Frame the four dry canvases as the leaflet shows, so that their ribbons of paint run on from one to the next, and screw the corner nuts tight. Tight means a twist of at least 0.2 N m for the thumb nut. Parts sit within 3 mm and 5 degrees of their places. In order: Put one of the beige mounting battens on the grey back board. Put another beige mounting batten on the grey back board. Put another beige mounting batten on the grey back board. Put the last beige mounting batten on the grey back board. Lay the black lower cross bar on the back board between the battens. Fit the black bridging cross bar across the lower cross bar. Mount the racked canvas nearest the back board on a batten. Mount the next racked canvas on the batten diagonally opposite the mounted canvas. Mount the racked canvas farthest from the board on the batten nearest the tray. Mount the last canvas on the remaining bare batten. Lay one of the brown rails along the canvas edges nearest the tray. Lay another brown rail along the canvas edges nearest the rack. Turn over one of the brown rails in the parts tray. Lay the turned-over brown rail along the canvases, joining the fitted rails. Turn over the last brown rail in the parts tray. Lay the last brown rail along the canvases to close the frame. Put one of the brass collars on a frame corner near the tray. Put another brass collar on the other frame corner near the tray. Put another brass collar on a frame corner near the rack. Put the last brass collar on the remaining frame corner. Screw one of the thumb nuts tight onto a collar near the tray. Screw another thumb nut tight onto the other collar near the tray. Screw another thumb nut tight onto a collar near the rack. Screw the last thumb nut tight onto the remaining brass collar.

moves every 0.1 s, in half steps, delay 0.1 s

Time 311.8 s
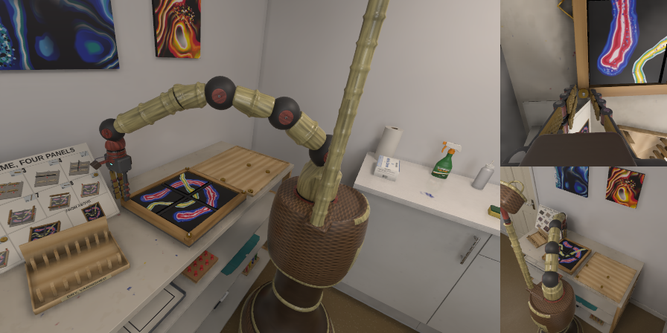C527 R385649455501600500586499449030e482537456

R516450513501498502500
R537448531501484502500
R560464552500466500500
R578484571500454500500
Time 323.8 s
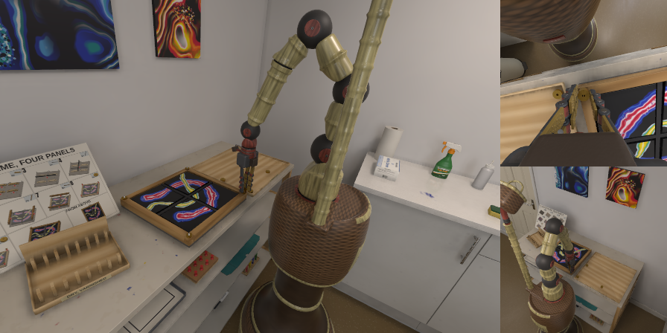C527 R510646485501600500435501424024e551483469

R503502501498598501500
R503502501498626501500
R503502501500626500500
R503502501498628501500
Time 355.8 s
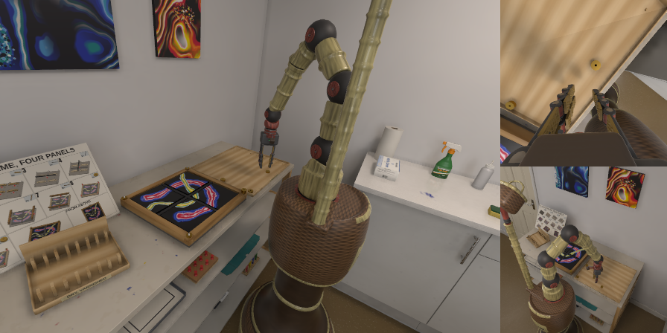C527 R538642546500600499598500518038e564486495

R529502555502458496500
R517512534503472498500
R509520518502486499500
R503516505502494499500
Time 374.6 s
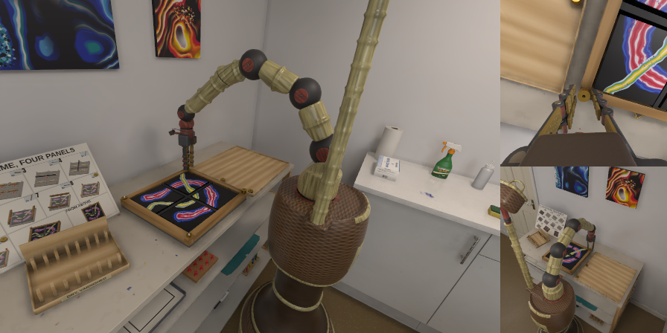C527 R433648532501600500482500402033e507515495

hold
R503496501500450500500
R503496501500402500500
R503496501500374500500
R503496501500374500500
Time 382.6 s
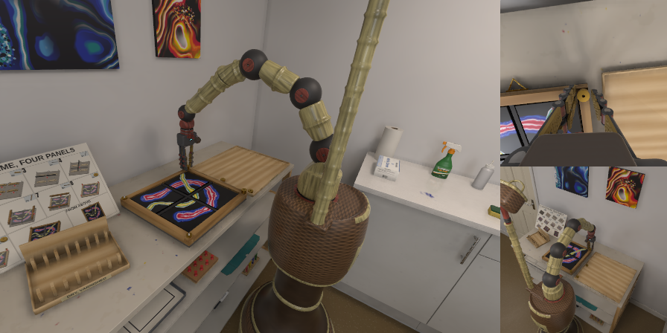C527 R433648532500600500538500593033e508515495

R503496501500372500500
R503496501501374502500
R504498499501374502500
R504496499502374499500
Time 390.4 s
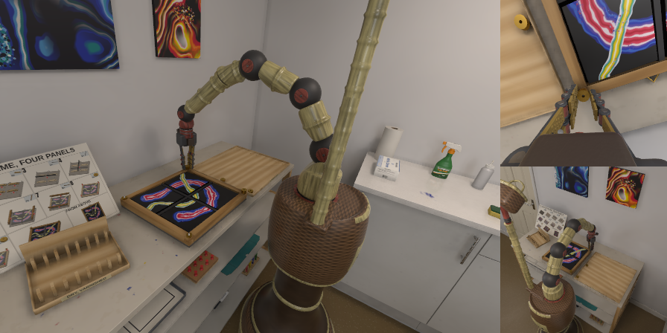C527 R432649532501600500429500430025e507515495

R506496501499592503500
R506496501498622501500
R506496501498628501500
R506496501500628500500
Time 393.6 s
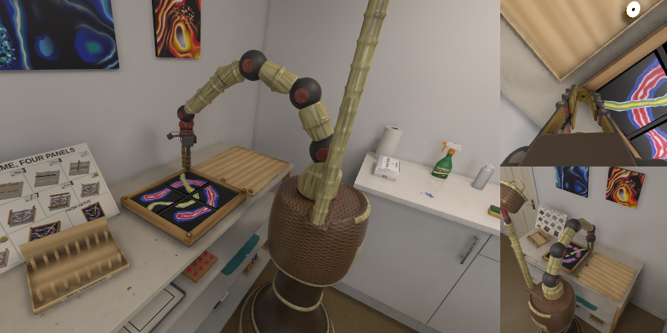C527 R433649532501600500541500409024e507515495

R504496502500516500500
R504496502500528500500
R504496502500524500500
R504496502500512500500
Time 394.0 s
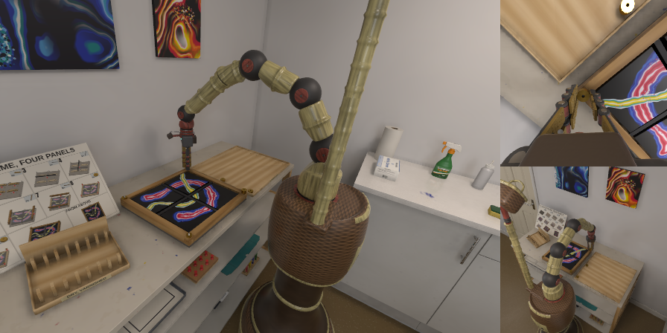C527 R433649532501600500530500405024e507515495

Re488502503
hold
hold
hold
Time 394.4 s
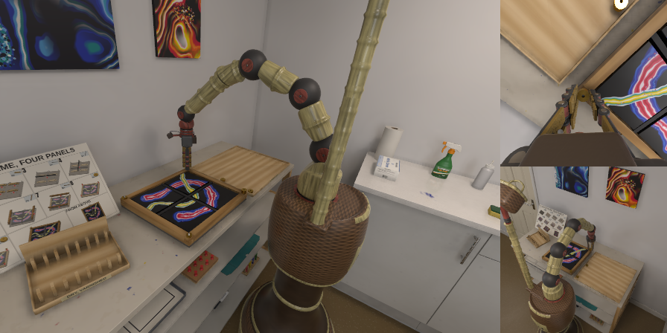C527 R433649532501600500528500404024e507515495

R504496502500516500500
R504496502500528500500
R504496502500524500500
hold
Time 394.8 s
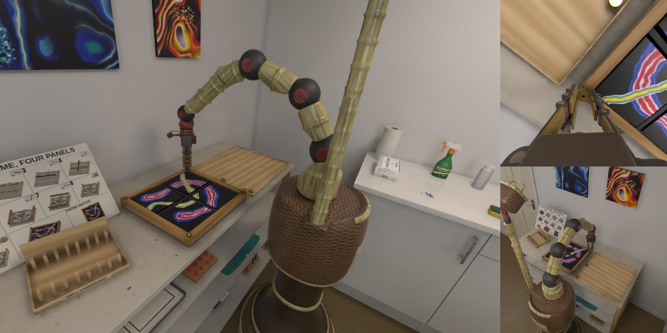C527 R432649532501600500519500402024e507515495

hold
R506494501500516500500
R506494501500528500500
R506496501500524500500
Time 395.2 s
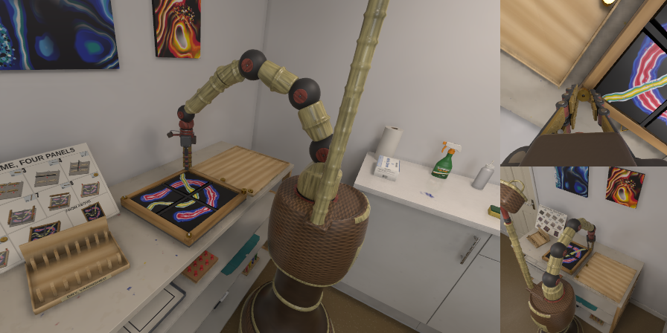C527 R432649532500600500509500400024e507515495

hold
hold
R506496501502504499515
R506496501502502499509
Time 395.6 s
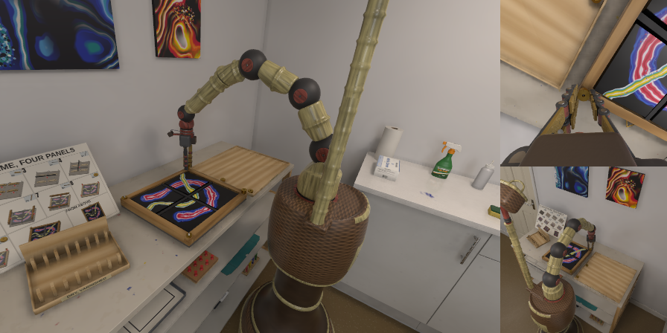C527 R432649532500600500503500400024e507515495

hold
hold
hold
hold
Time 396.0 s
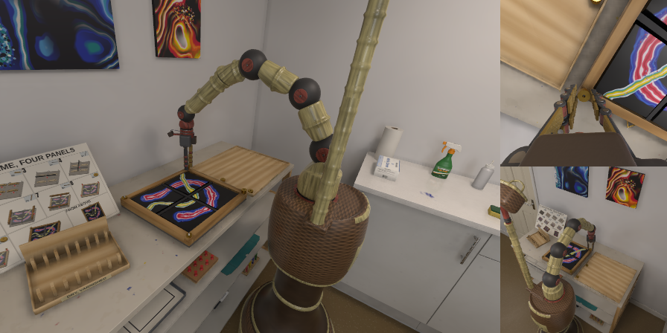C527 R433649532501600500502500400032e507515495

R502496499
hold
hold
hold
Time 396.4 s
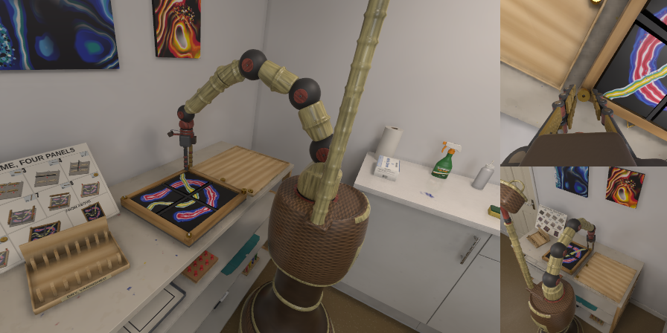C527 R433649532501600500502500400033e507515495

R503480501
R506464501500500500505
R516456499500494500500
R534466494500488500500
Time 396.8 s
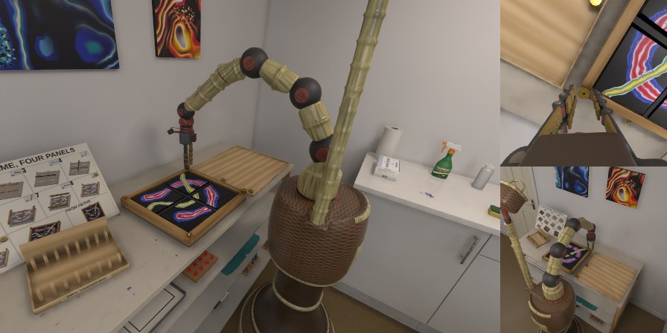C527 R433644532501600500503500400033e509511494

R558480491498476501500
R579490486498466501500
R593496485499462498500
R593496485500460500500
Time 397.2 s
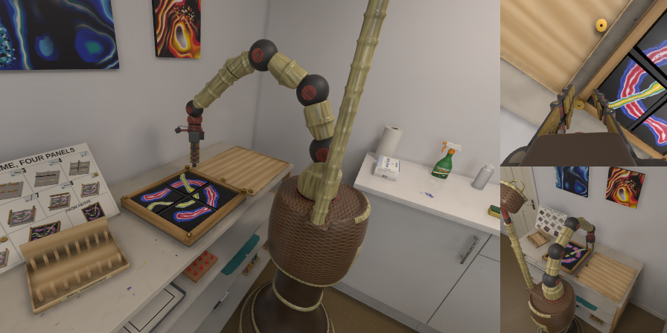C527 R445642530500600500520500402038e516506492

R594498487500460500500
R594498487499460498500
R593498485501460497500
R591498486501460497500
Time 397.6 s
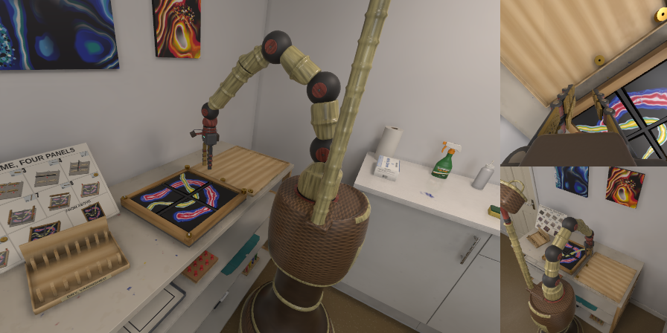C527 R465641526500600500549500413038e529496489

R590500484499462498500
R581502488499464498500
R557516492499476498500
R531526496499488498500
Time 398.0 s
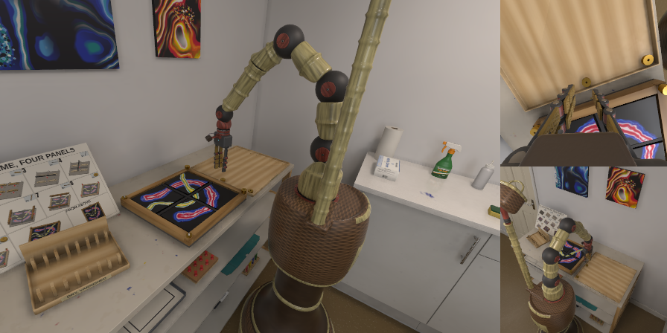C527 R480642524500600500568500426038e536493487

R512522500
R504508499
hold
hold
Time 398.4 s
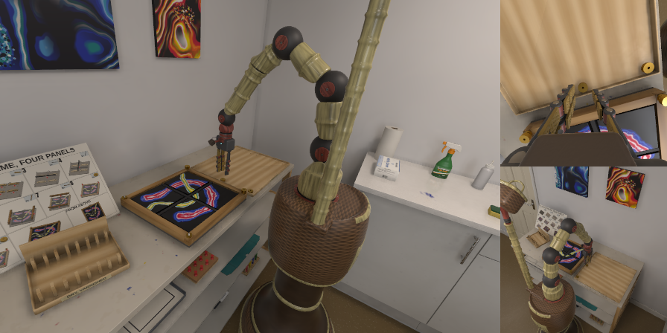C527 R482646524501600499569499428038e535494488

hold
hold
R503516505
R507534507
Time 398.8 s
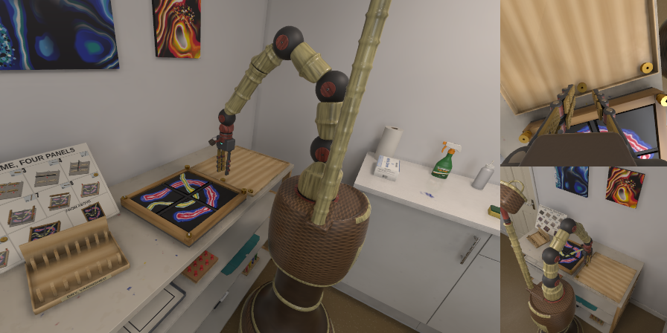C527 R482647524501600500569499428038e535494489

R510548508
R505544508501500502500
R505536504
R503524501
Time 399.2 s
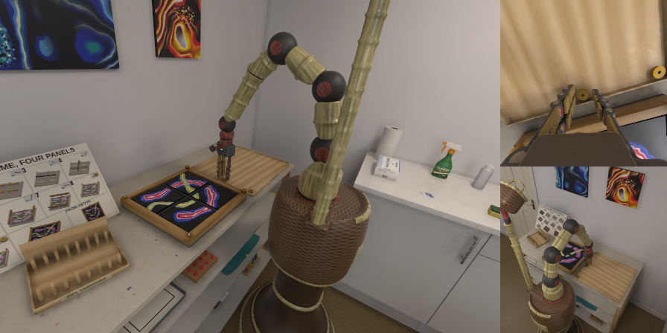C527 R483656525501600499569499428038e531499493

R502512499
hold
hold
R503496501500500500477
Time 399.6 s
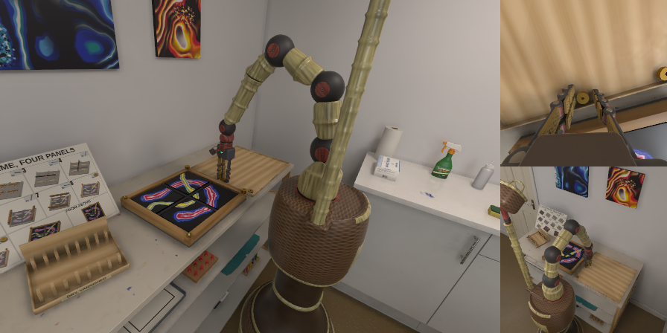C527 R483658525501600500569499428038e530501493

hold
hold
hold
hold
hold
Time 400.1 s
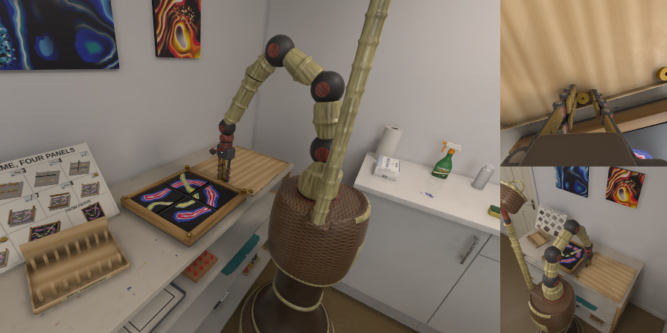C527 R483658525501600500569499428025e530501493

hold
hold
hold
hold
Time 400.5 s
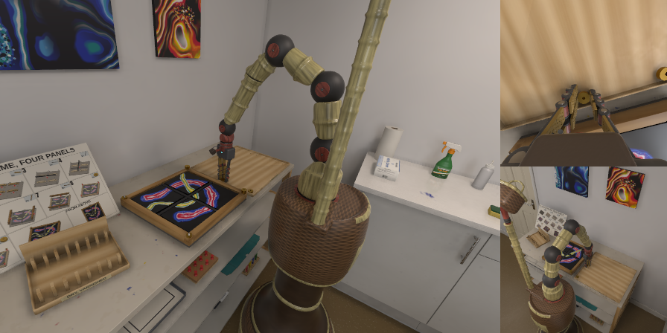C527 R483658525501600500569499428024e530501493

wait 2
R502470499
R503440498
R500416493501494502500
R501418483500488500500
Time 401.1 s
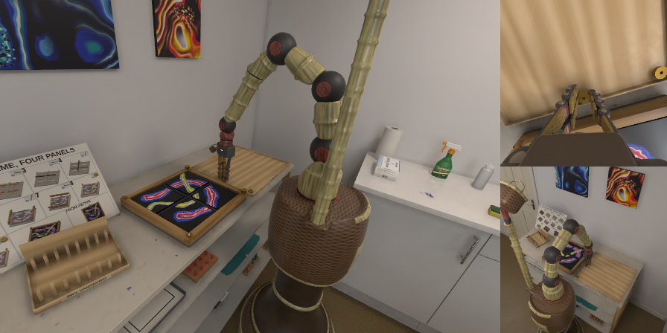C527 R483651525500600500570500428024e535495490

R500442474499470498500
R496468469499452498500
R495490460499434498500
R494494451500426500500
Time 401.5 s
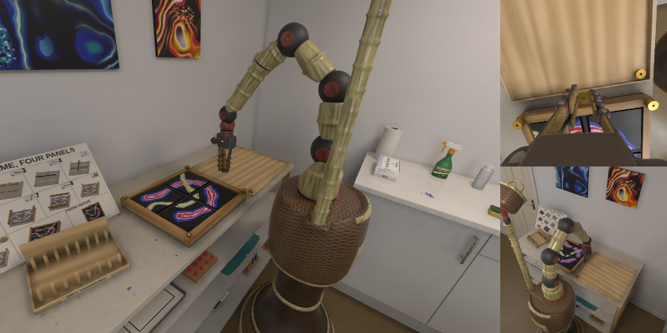C527 R482641519501600500585500447024e538491484

R497496444500424500500
R496496443500424500500
R496496443498422501500
R496496446498422501500
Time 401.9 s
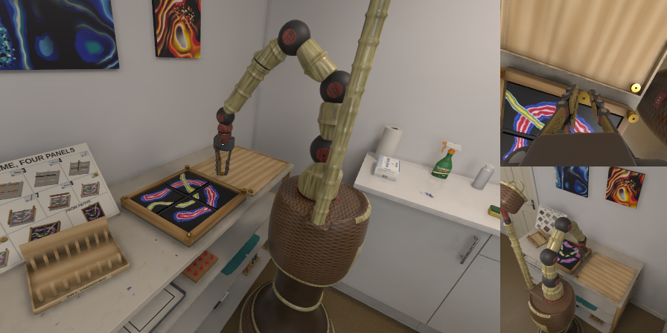C527 R481641510501600501600499491024e539489480

R496496446498422501500
R496496446500424500500
R494496444500424500500
R494496444500422500500
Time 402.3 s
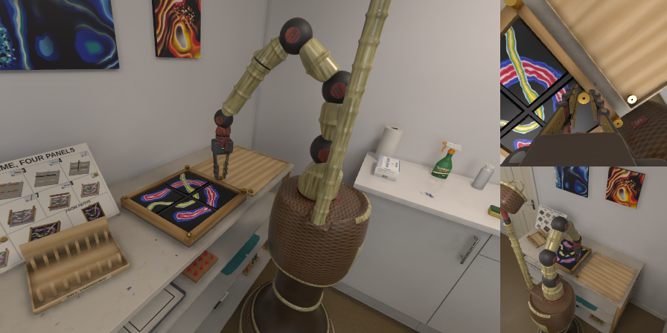C527 R480641497500600501587499549024e539488473

R496496443499422498500
R497498444499422498500
R497498444498424501500
R496496446498424501500
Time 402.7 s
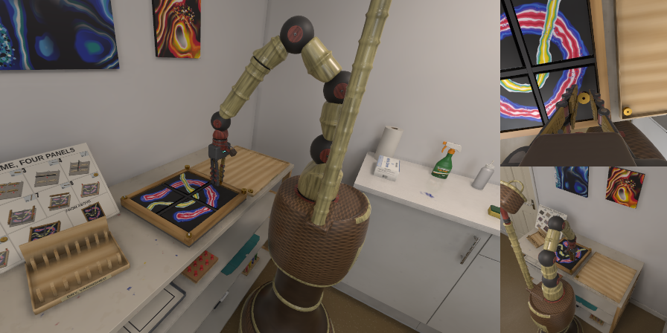C527 R478641486501600501549498587024e539488468

R494494444498424501500
R494496444500422500500
R496496443500422500500
R497496444499422498500
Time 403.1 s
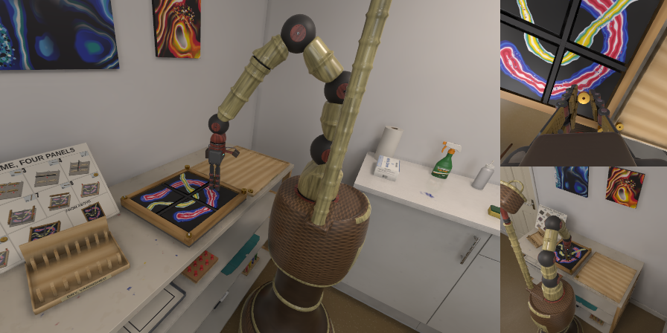C527 R477641475500600501497499600024e539487463

R497496444497422499500
R496498446497424499500
R494496444498424501500
R494494444498422501500
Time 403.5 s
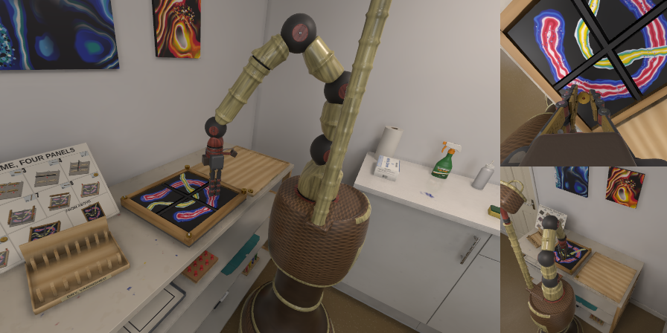C527 R476641465500600501452500588024e538487460

R496496443498422501500
R497496444500422500500
R497496444500424500500
R494496444498422501500
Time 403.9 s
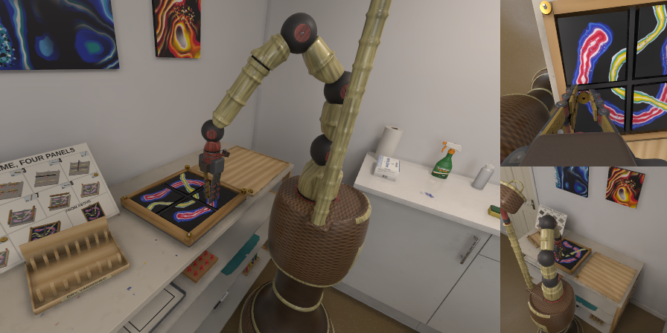C527 R474641452500600501411500545024e537488454

R494496444498422501500
R496496446498422501500
R497496444500424500500
R497496444500424500500
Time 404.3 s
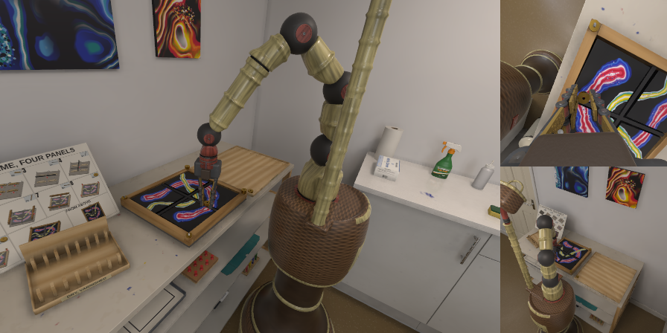C527 R472641441500600500400500492024e536488450

R496496443500422500500
R497496444497422499500
R497496444497422499500
R496496446498424501500
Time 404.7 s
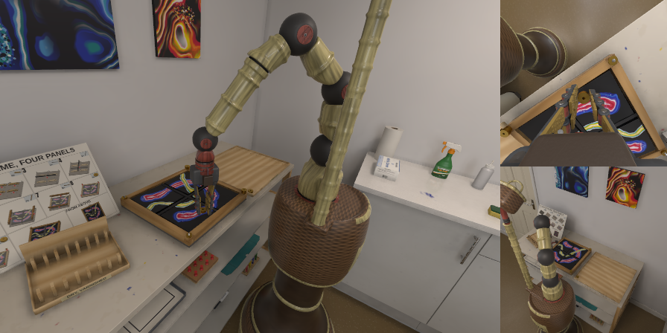C527 R471641431500600500415500448024e535489446

R494496444500424500500
R497496444500424500500
R497496447498426501500
R498496453498432501500
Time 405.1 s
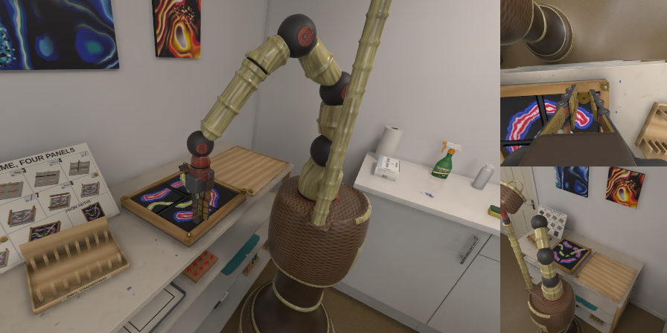C527 R470641418501600500459501409024e533491439

R497494459498442501500
R498494468500454500500
R501496476500466500500
R500496486500478500500
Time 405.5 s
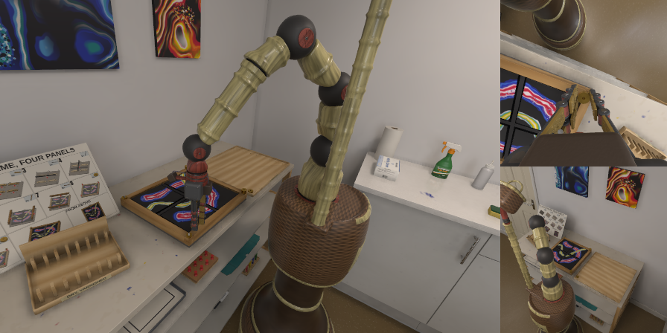C527 R469640411500600500493500400024e533492437

R500496493498490501500
hold
hold
R503496501500500500500
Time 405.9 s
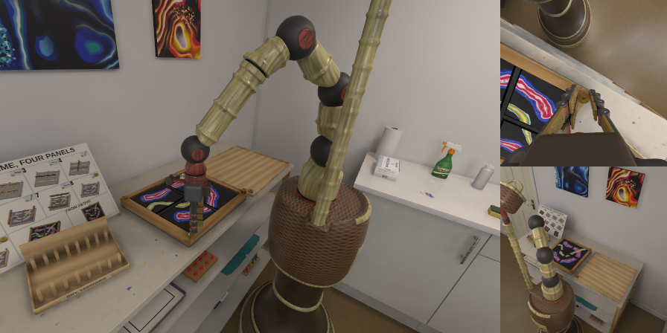C527 R468640409500600500503500400024e532492436

hold
R496500501
R483508504
R479514504
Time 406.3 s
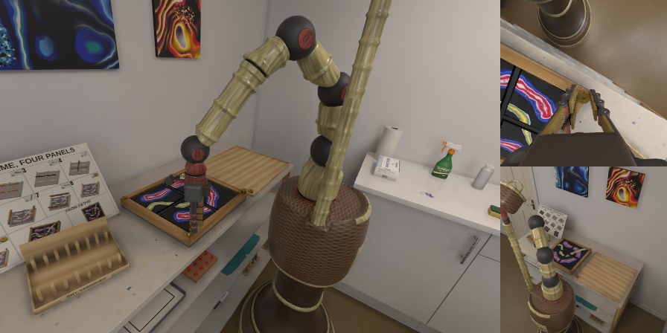C527 R468641409500600500503500400024e532492436

R486516504
R496512501
R503510501
R504508499
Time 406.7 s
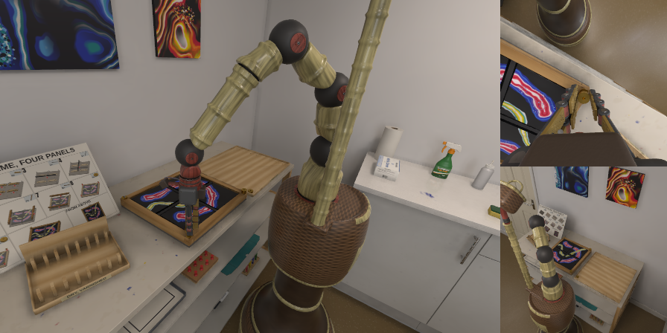C527 R464644409501600500503500400024e528495435

R503504501
R501502502
hold
R506498501
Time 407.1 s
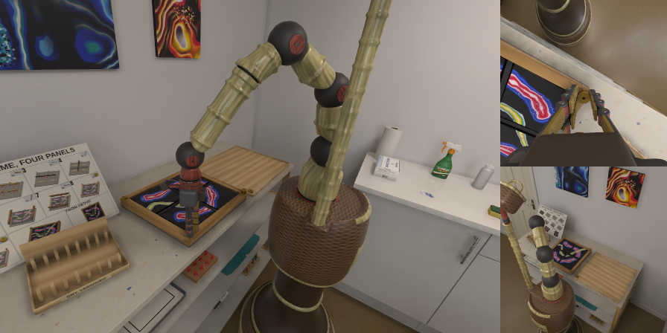C527 R464646409501600500503500400024e527496434

hold
R506498501
hold
R503502501502500499500
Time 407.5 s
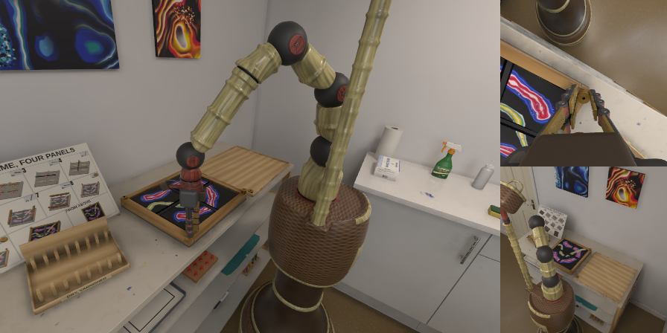C527 R465646409500600500503500400024e527496434

R503502501
R503502501
hold
hold
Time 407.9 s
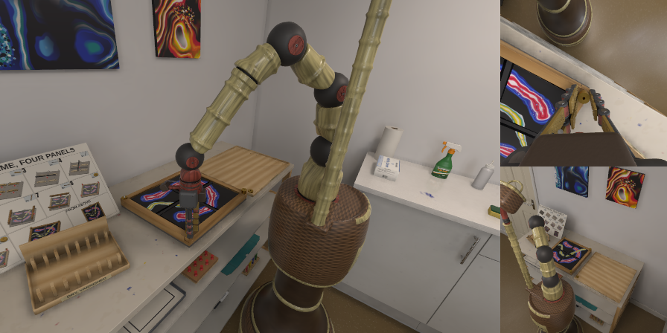C527 R465647409501600501503500400024e526496434

R503502498500548500500
R501502494500596500500
R501502494498624501500
R498502494498626501500
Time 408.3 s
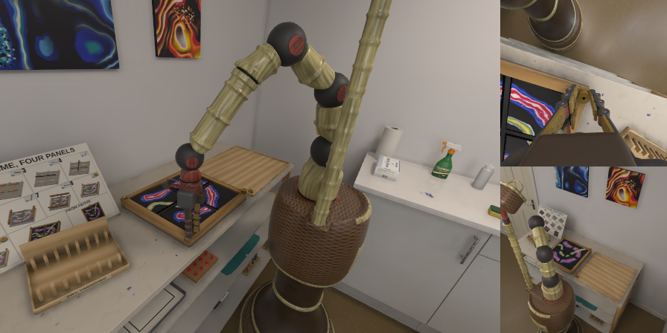C527 R465647409501600501463501407024e526496434

R498502497497628499500
R496502498497628499500
R496502498497628499500
R496502501500626500500
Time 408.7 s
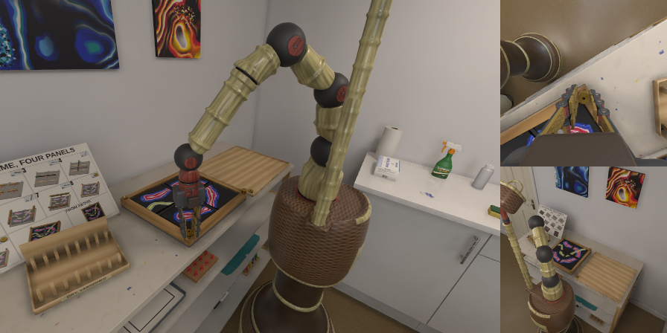C527 R463647408501600500405500468024e526497433

R497502502500626500500
R495502503498628501500
R496502505498628501500
R497502507498628501500
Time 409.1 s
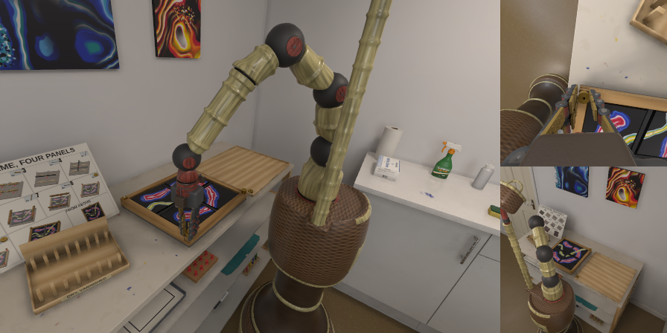C527 R462647408500600500415500552024e525497434

R500502507500628500500
R501502509497628499500
R503502508498626501500
R504502509498626501500
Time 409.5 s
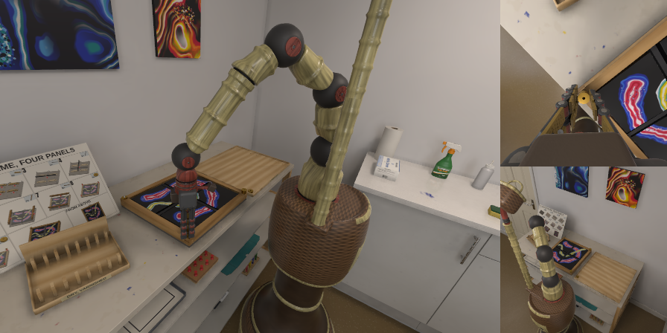C527 R461647409500600500474500597024e525497434

R505500508500628500500
R507502507499628498500
R509500506500628500500
R509500506500628500500
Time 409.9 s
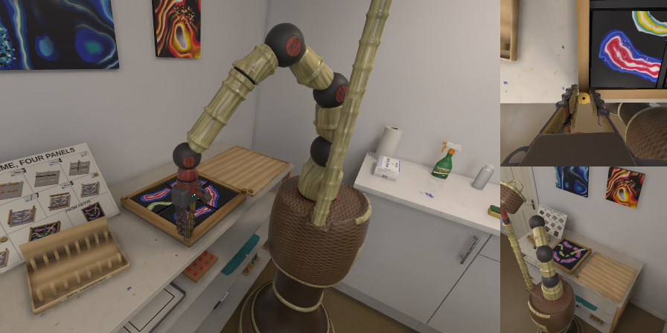C527 R461647410499600500557500582024e525497435

R510500505500626500500
R511500502498626501500
R510500501498628501500
R512500500500628500514
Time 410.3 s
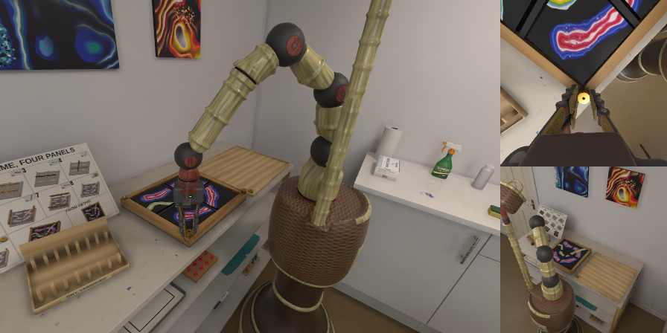C527 R463647411500600501600500499024e526497435

R511500498500626500509
R509500496500618500500
R508500497498580501500
R504500499
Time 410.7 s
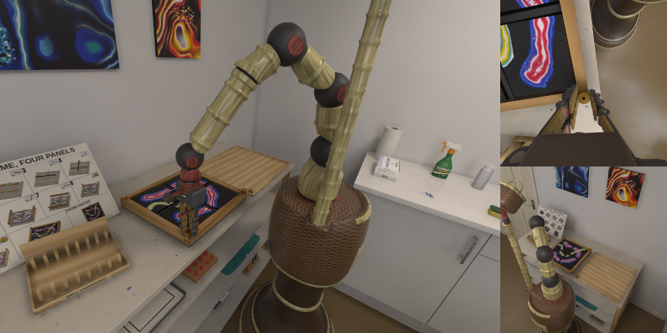C527 R464647411500600501567501426025e526497434

hold
R503496501500500500500
R503496501
hold
hold
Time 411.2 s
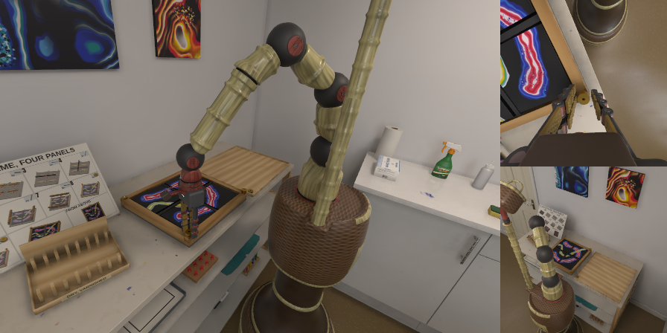C527 R464647410500600501562501421033e526497434

R498496497500452500500
R493496493500404500500
R493498493500376500500
R499498498500374500500
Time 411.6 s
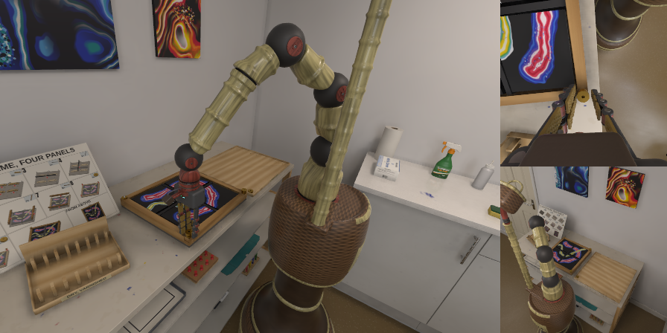C527 R463647409500600501593500462033e526497434

R503498501500372500500
R504496502501372502500
R503496501501372502500
R503498501500374500500
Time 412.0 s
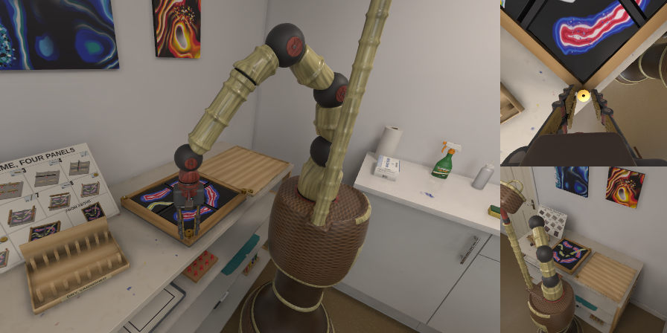C527 R463647409499600501593500538033e526497434

R501498502500374500500
R501498502500374500500
R503496501501372502500
R504496499501372502500
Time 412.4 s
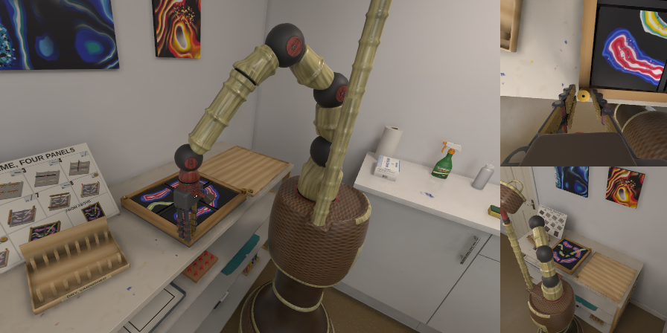C527 R463648409499600500520500598033e526497434

R504496499501374502500
R503498501500374500500
R501498502500374500500
R501498502500372500500
